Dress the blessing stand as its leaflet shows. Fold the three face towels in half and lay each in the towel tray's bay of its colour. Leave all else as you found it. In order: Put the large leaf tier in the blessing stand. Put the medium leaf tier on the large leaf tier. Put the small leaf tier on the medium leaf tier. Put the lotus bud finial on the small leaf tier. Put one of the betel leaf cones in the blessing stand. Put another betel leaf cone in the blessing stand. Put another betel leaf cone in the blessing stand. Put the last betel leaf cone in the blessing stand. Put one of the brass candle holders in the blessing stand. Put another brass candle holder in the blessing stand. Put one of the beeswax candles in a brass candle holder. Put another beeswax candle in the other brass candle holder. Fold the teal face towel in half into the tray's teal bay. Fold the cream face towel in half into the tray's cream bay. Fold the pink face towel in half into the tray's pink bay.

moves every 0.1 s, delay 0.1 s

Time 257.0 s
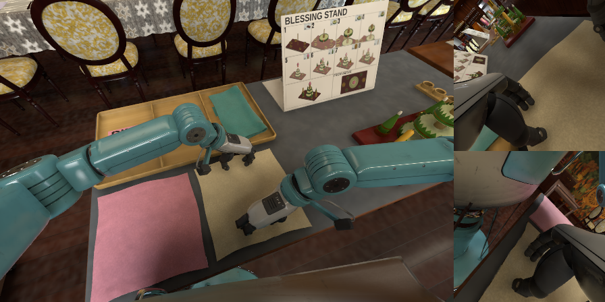C555 R518623281500600500404500470044t515518624i521576625m504576625e610561288 L505623324500600500406500467045t515483624i521423625m504423625e418576284 E492555

R500503500 L500502500
R500503500 L500503500
R501503500t500500501i500500501
R501503500
Ri501501501 L499503500
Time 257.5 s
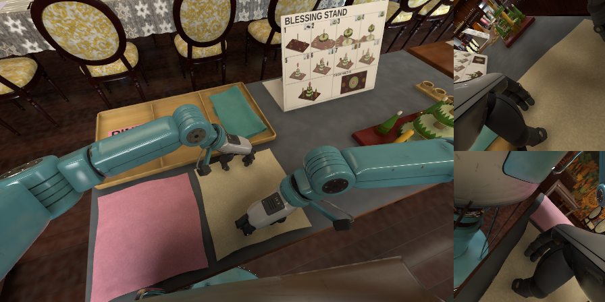C555 R518624281500600500404500470044t515517624i521576625m504576625e610561288 L505623324500600501406500467045t515483624i521423625m504423625e418577284 E492555

Rm499500501
Rt501500500
Lt501500500
hold
Lm500500501
Rm500501501
Rt500504500i500496500m500497500 Lt500497500i500503500m500502500
Rt500506500i500494500m500495500 Lt500495500i500505500m500505500
R501503500i500493500m500494500
Rt500506500i500492500 Li500505500m500505500
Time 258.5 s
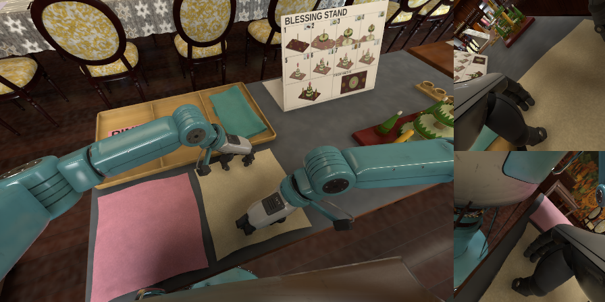C555 R518623281499600500404500470041t515519625i521574626m504574626e610561288 L505623324500600501406500467042t515482624i521425625m504424626e418577284 E492555

Rt500506499i500497499m500494499 Lt500496500i500505500m500506500
Rt500507499m500494499 Lt500496500i500506500
Ri500499499m500494499 Lt500495500i500506500m500506500
Rm500495500 Lt500495500i500507500m500501499
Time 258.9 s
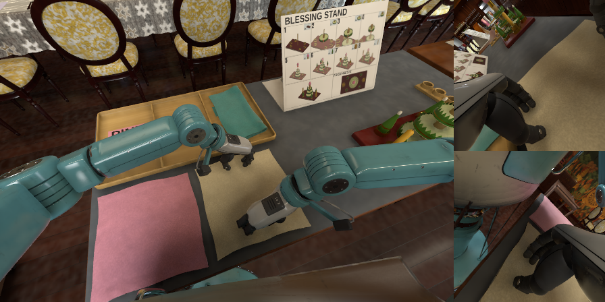C555 R518623281499600500404500470034t515522625i521573626m504569625e610561288 L505623324500600501406501467036t515479624i521430626m504427626e418577284 E492555

R501502501t501500500i500499500m500495500 Lt500495500i500507499
Rm500494500 Lt500495500i500508499
Rt501502500i500498500m500498500 Lt500494500i500503499
Rt501507499i500496499m500498499 Lt500493499
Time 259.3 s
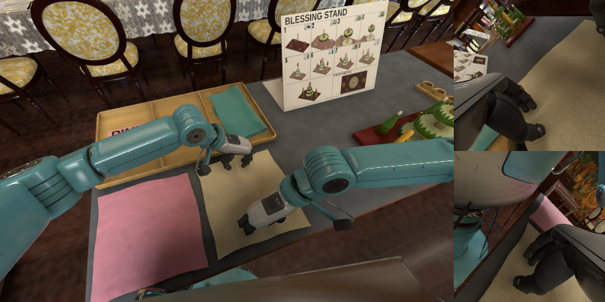C555 R518623281500600500405500470032t515522625i521572626m504567626e610561288 L505623324500600501406500467031t515477625i521434626m504428625e418577284 E492555

Rt501513498i500493499m500496498 Lt500493499
Rt502520495i500488497m500493497 Lt501491498i500507499m500502500
Rt502524492i500484496m500490497 Lt502483495i499513497m500505499
R501502500t502519493i500486496m500491497 L500502500t503476492i499518494m500508498
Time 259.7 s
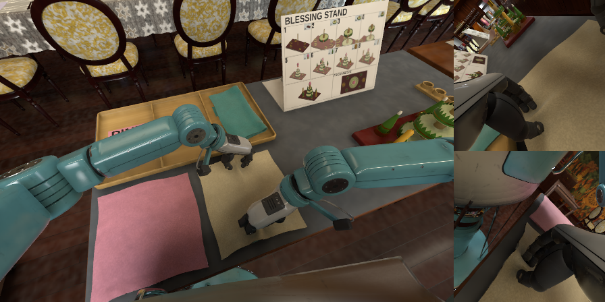C555 R518624281500600500404500470011t516536622i521564624m504562624e610561288 L505623324500600501406500467024t515471624i521435626m504429625e418577284 E492555

Lt502479492i499517494m500508498
R500502500t501510496i499491497m500494498 L499502500t501486495
Rt501511496i499490497m501493498 Lt501486495i500512496m500504499
Rt501511496i499489497 L499502500i500513495m500503499
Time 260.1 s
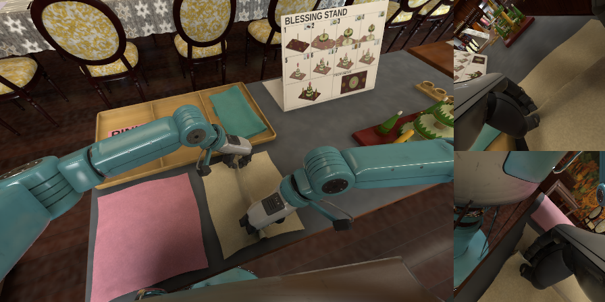C555 R518624281500600500404500470002t516543620i521560623m504559623e610561288 L505624324500600501406500467004t516459621i520443624m504436623e418577284 E492555

R501502500t501512495m501493498 Lt501485494i499514495m500504499
Rt501513495i500488496m500492498 L500503500t501484494i499515495
R501503500 Lt501484493m500504499
Rt501514495i500488495m500492497 Li499516494m500503500
R501503500t501515494i499487495m500491497 Lt501482493i499516494m500503500
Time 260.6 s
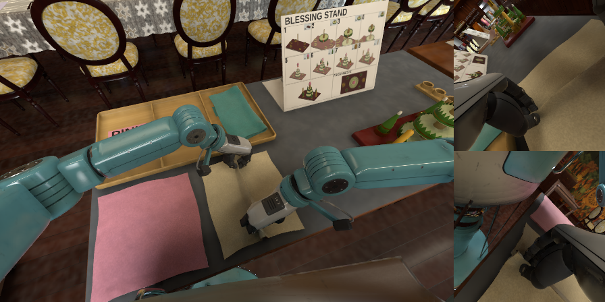C555 R518624281500600500404500470001t516542621i521559624m504558624e610561288 L505624324500600501406500467002t517459622i521443625m504440622e418577284 E492555

hold
Rm501491497 Lt501481492i499517493m500503499
Li498518493m500503499
R501502501 L500502499t501481491i497518493m500503499
R501498501 L500498499t501480491
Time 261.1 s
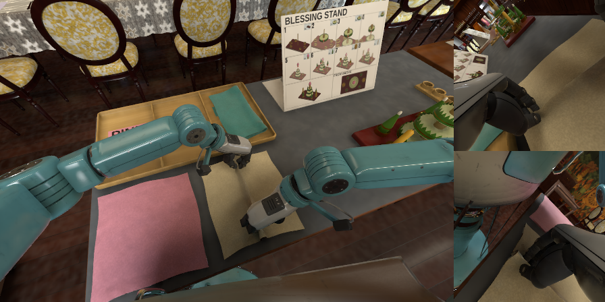C555 R518624281500600500405500470001t516542621i520559624m504557625e610561288 L505624325500600501406500467000t518459623i524444625m504442623e418577284 E492555

R501492500 L500492499m500503499
R500483501t502516494i500486495 L499482501499500500500i499519492
R499476501499500500500m500491496 L499475502t503479491
R498471503 L497471503
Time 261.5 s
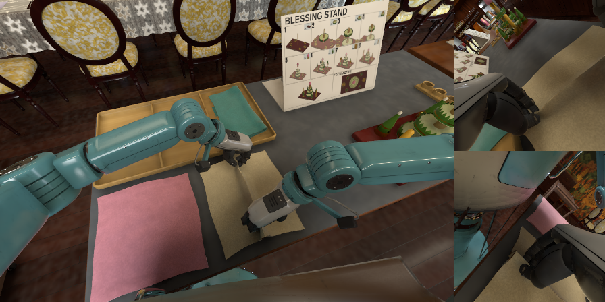C555 R518619281500600500404500470001t516542621i520559624m504557625e611559288 L505618324500600500406500467000t517459623i524445626m504444622e418575285 E492555

R496470504t502517493i500485494m500490496 L496469504m501503500
R494470506499500499500 L493470506
R492471508 L491471507
R490471509498500500500t501518492 L490471508t501479491m500503499
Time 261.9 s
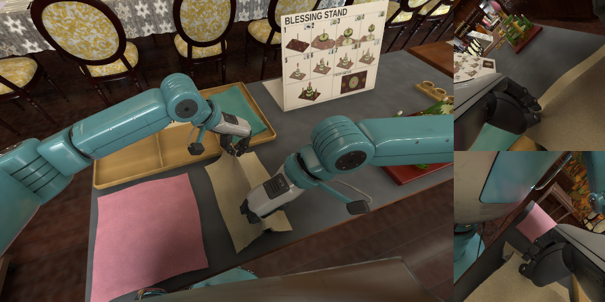C555 R516606283501600499404500470000t517542622i521559625m503555625e610554291 L502606326500600500406500467000t518458623i527446625m505444623e416570287 E492555

R489472509498500500500i499484494m502491496 L489472509
R487474510e486486515 L486474510
R483476511499500500500 L482476511t501478490m500504498
R479481512500500500500 L478482512501500501500i493518492
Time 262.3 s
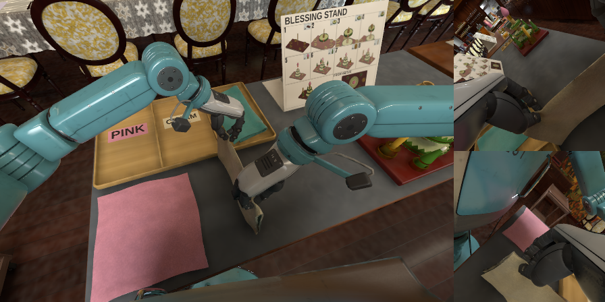C555 R511594287501600497404500470000t518542622i522558625m505555626e605549297 L497594330500600500406500467000t518458623i527446626m505444623e414564289 E492555

R476487513501501501500m500490495 L475486513503500501500
R474492513502501501500 L473492512504500502500
R472496512503501501500 L471496512504500502500
R471498512503501501500 L471498512503499501500e483494493
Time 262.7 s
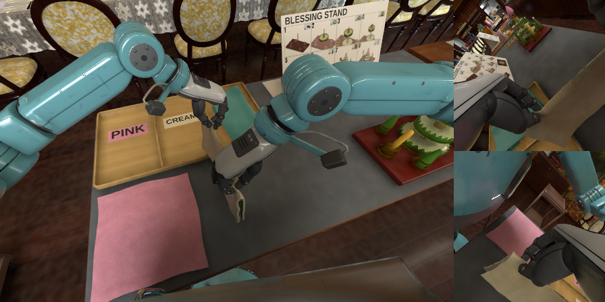C555 R501589292500600499404500471000t518542622i522558625m504555626e596546304 L486589335498600504406500467000t517458623i526446626m504444623e408560288 E492555

R471499513503501502500 L471499513503499501500
R472499513503501502500 L471499513503500501500
R472500513503501502500 L471500513503500501500
R472500513 L471499513503499501500
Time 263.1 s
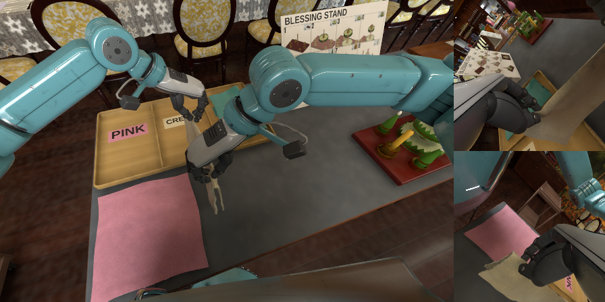C555 R488588298498600503404499472000t518542622i522558625m504555626e584547309 L474589341497600508406500466000t517458623i526446626m504444623e401558285 E492555

R472500514503501501500 L472499513504499502500
R472500514503501502500e475497507 L472500514504500502500
R472501514504502502500 L472500515504500502500
R473501515504502502500 L472500515505500502500
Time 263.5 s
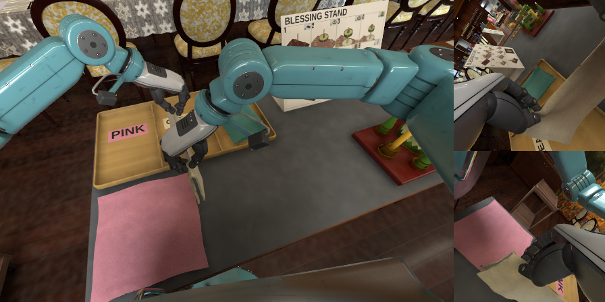C555 R476588304497600506404498473000t517542622i522558625m504555626e573546313 L462588346495599513406500465000t517458623i526446626m504444623e396557282 E492555

R473501515504501503500 L472501514506499502500
R473502515504501503500t501519492 L473502514506499502500
R473502515504502503500 L472502515505500503500
R473502515504502502500 L473501516505500502500
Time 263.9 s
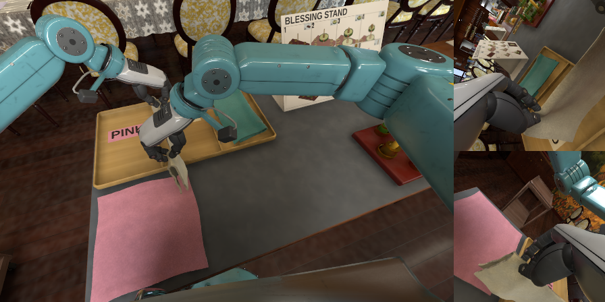C555 R465588311494599511403497475000t517542622i522558625m504555626e563546314 L450588353492597521406500465000t517458623i526446626m504444623e392557279 E492555

R473502516504501502500i498484493 L473501516506500502500
R473503516504501502500 L472502515505500502500
R473503515503502503500 L472502515505500502500
R473502515503502503500 L473502516505499502500e496496497
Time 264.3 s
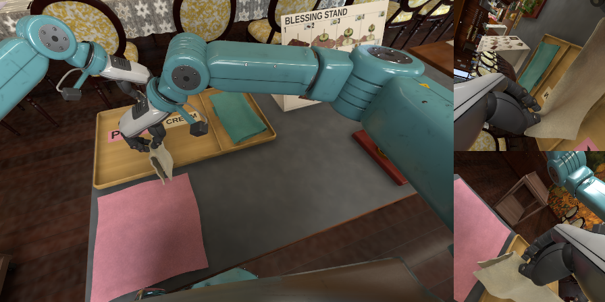C555 R453589317492598516403495477000t517543622i522559625m504555626e553546314 L438589359489595528406500465000t517458623i526446626m504444623e390557278 E492555

R473502515504501503500 L473502516505499503500
R473502515504501502500 L473502515506500503500
R474502515504502502500 L473502515506500502500
R476502514504502502500 L475502514505499502500
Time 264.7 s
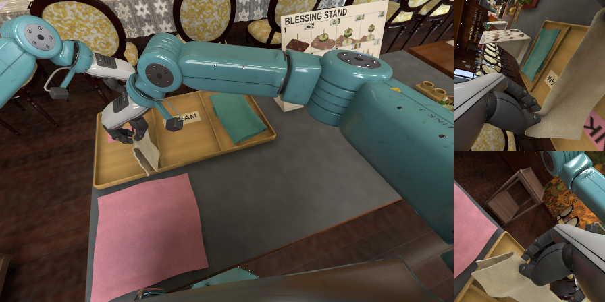C555 R441590324489597520402493479000t517543622i522559625m504556626e542547313 L426590366486593535407500464000t517458623i526446626m504444623e389556277 E492555

R479502512503501502500 L479501513504499502500
R484502509502500502500 L484501510503500501500
R489501506502500501500 L489500507502500501500i494518492
R495501503
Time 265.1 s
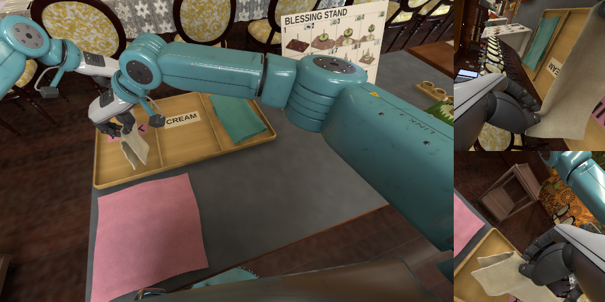C555 R433590329487596524402492480000t517543622i522559625m504556626e533548310 L418590371485591539407500464000t517458623i526446626m504444623e389556277 E492555

Re500497500 L499500501t502478490i495519492
hold
hold
R500501499 Lt505477490i500520491
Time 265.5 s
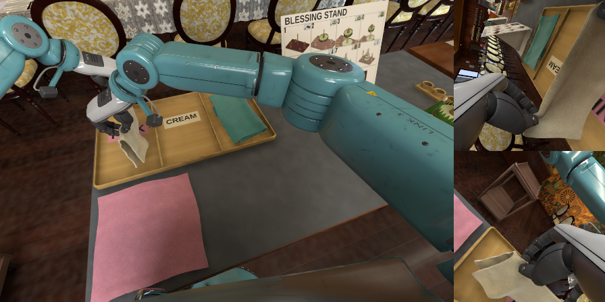C555 R432590330487596525402492480000t517543622i522559625m504556626e531547310 L417590371484590540407499464000t513459623i519445626m504444623e390556277 E492555

hold
hold
hold
Lm500505498
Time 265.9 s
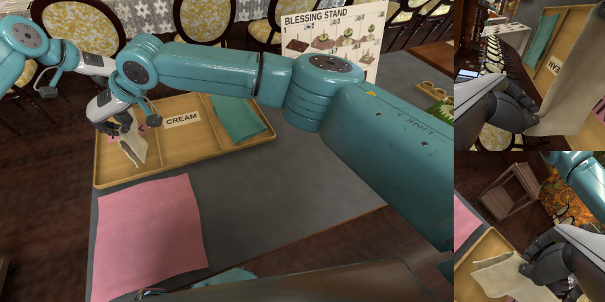C555 R432590330487596525402492480000t517543622i522559625m504556626e531547310 L417590371484590540407499463000t514458623i522446626m504444623e390556277 E492555

hold
hold
hold
hold
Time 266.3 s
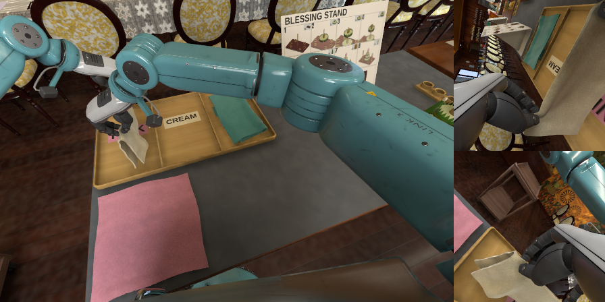C555 R432590330487596525402492480000t517543622i522559625m504556626e531547310 L417590371484590540407499463000t514458623i522446626m504444624e390556277 E492555

hold
hold
hold
hold
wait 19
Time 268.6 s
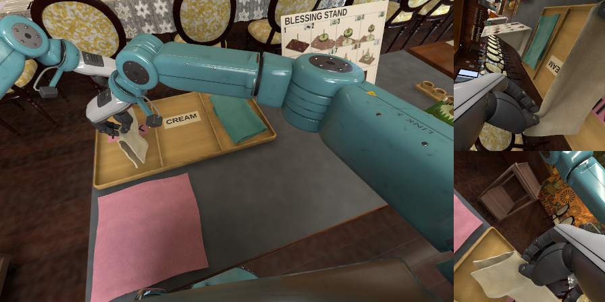C555 R432590330487596525402492480000t517543622i522559625m504556626e531547310 L417590371484590540407499463000t514458623i522446626m504444624e390556277 E492555

hold
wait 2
R502503501 L501503502501500500500
R503506503500500501500 L503505503502500500500
R505509505 L506509504502500500500i497520491
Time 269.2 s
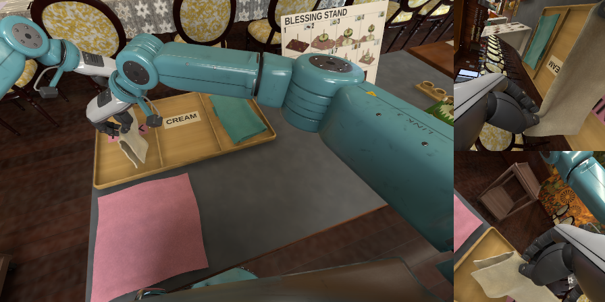C555 R432591330487596525402492480000t517543622i522559625m504556626e532547310 L417591372484590540407500463000t514458623i522446626m504444624e390556277 E492555

R507511506501501501500 L509511505502501501500
R511512507 L512512506502501501500
R514511507 L514510507
R516510506 L515509506
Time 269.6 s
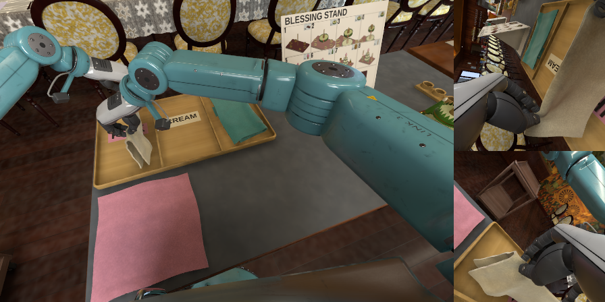C555 R435594332486596525402491481000t517543622i522559625m504556626e534550310 L421595374483589543407500464000t515459624i524446626m504444623e392558278 E492555

R516508505 L517507506
R517508506 L516507506
R517508506 L516507506
R516508505 L515509505
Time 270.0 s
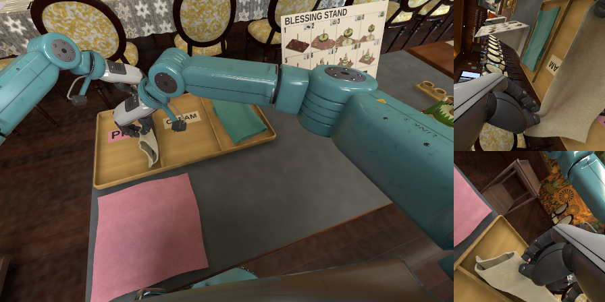C555 R442598335486596526402491481000t517543622i522559625m504556626e541553311 L427598376483589543407500464000t516459624i524446626m504444623e396560281 E492555

R515509505 L515509505
R514510505 L514510505
R514511504e512502501 L515511505
R513512504e511503501 L513512505
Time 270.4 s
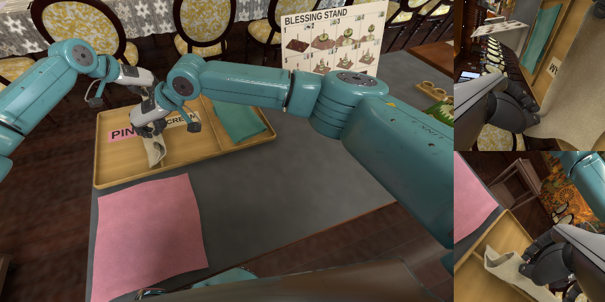C555 R448602337486596526402491481000t517543622i522559625m504556626e547555312 L434602379483589543407500464000t516459624i524446626m504444623e400561283 E492555

R512512504 L512513505
R513513504 L512513504
R513512504 L513512505
R513512504 L513512505
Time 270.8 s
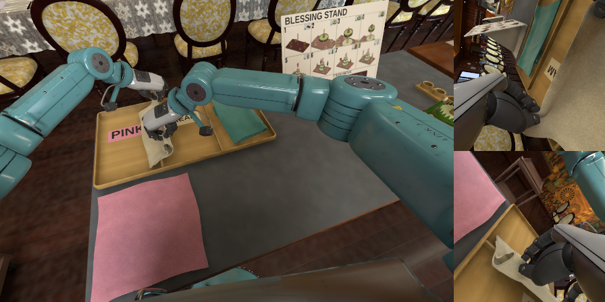C555 R454607339486596526402491481000t517543622i522559625m504556626e551557312 L439607380483589543407500464000t516459624i524446626m504444623e405563285 E492555

R513512504 L513512505
R513511505 L513512505
R513511505 L513511505
R515510505 L514510505
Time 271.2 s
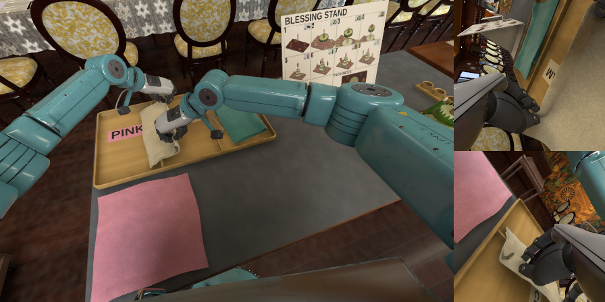C555 R459612341486596526402491481000t517543622i522559625m504556626e556560311 L445612382483589543407500464000t515459624i524446626m504444623e410565287 E492555

R515509505 L515509505
R516507505 L516508505
R516506505 L516507506
R517505506 L516505506
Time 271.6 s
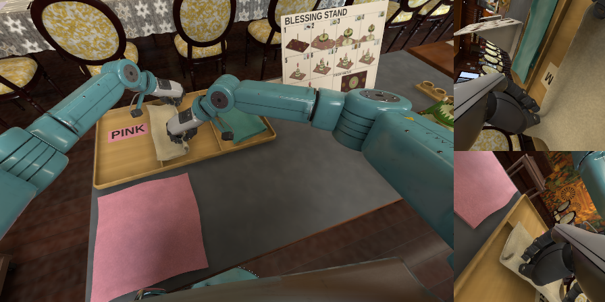C555 R465616343486596526402491481000t517543622i522559625m504556626e560563310 L451616384483589543407500464000t515459624i524446626m504444623e417566289 E492555

R516505506 L516504506
R515504505 L515503506
R513503504 L514503505
R511502503 L510502504
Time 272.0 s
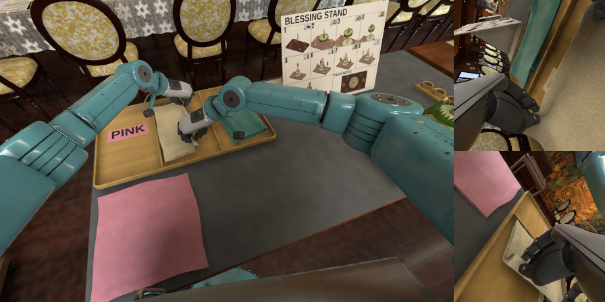C555 R472618346486596526402491481000t517543622i522559625m504556626e565564310 L458618387483589543407500464000t515459624i524446626m504444623e425565292 E492555

R507502502 L506502503
L503501501
hold
hold
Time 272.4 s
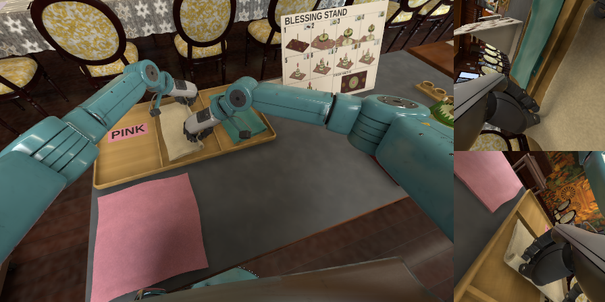C555 R475619347486596526402491481000t517543622i522559625m504556626e568564309 L461619388483589543407500464000t515459624i524446626m504444623e429564293 E492555

hold
R503499501t501516493i498486494m500491495 L502500501t502480491i496516493m500503499
R506499502t499503498i498495497m500499497e504496501 L505500502501500500500t501494497i497504497m500497500
R509499503t498488502i499506500m500509499 L509498503t500510500i497491499m500490501
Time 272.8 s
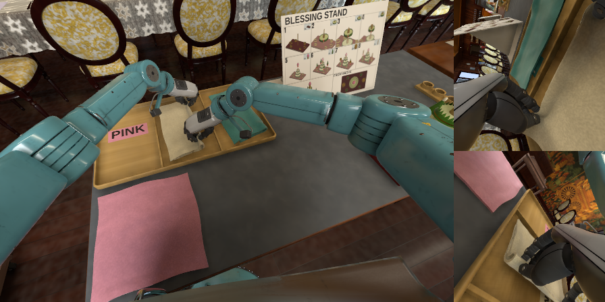C555 R476619347486596526402491481000t517543622i522559625m503556626e568564309 L461619388483589543407500464000t516459624i524446626m504444624e430564293 E492555

R511498504500500499500t499483502i499509500m501512499 L511497503501499501500t500516501i498485500m500488501
R513497505t499482502i500510501m501511500 L513496503501499501500t500518501i498486499
R513494505499500499500t500490501i500506501 L514494503502499501500t500510501i499492500m500496501
R512491503499499498500t500497500i500502500m500501500 L513491502t500503500i499498500
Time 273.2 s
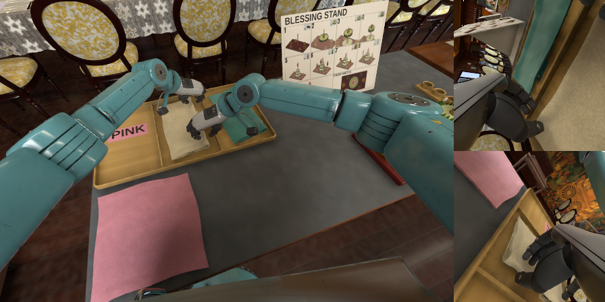C555 R481618349487596525402492481027t515526624i521568625m504568625e571563309 L466617390482588545407500463027t515474624i521432625m504432625e433562294 E492555

R511487500499499498500 L512488500501499500500
R509484496498499498500t500501500i500499500 L509485496499499499500t500499500i500501500e490495501
R506482491497499498500 L506483491497499499500
R504481487497499497500 L503481488497500499500
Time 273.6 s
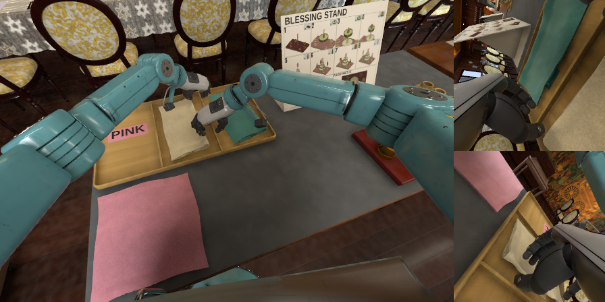C555 R485612348489597523402494480029t515525624i521569625m504568625e574560309 L471612389482588545408500462029t515475624i521431625m504431625e433561294 E492555

R502480484497499497500 L502481485497500498500
R500480480497499497500 L500481481495501498500
R499481477496499497500e503485503 L498482477494501498500
R497483473495498497500 L497483475494501497500
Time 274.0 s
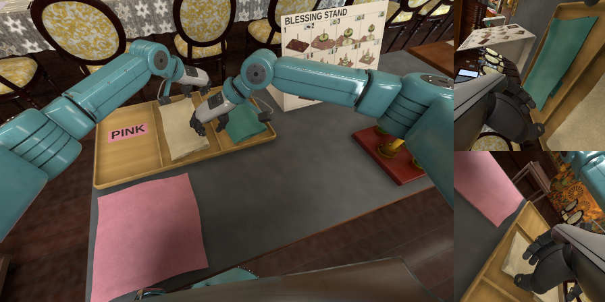C555 R486603340493598519402497478028t515525624i521568626m504568625e577555310 L471604382484590540407500462028t515475624i521431625m504431625e424560293 E492555

R495485471495498497500 L495485473493501497500
R494488470495498497500 L493488472493501497500
R493490470495498497500 L492490471493501498500
R491493469495498498500 L491494470493501498500
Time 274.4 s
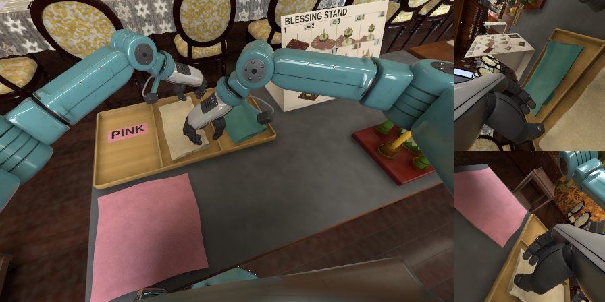C555 R484598328497599512403500476028t515525624i521568626m504568625e577550311 L469598370488594532407500463028t515475624i521431625m504431625e413560290 E492555

R489496468496498499500 L491496470493501497500
R489500468496499499500 L490499470494501497500
R488501470496499499500e491499502 L490500471494501498500
R489502472496498499500e490498502 L490501473494500498500
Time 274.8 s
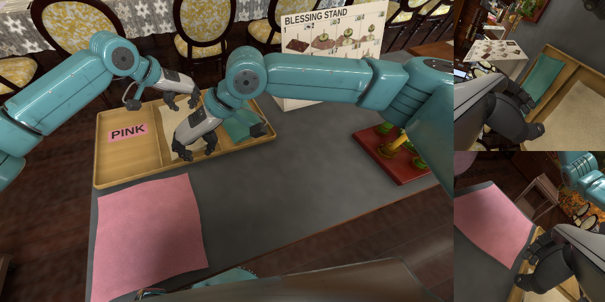C555 R480596314499600506403500474028t515525624i521568626m504568625e574550312 L465597356491597523407500464028t515475624i521431625m504431625e403561285 E492555

R490501476497498499500 L491501477495500498500
R493501482 L494502483496501499500
R495501488498500500500 L496501489
L498501494
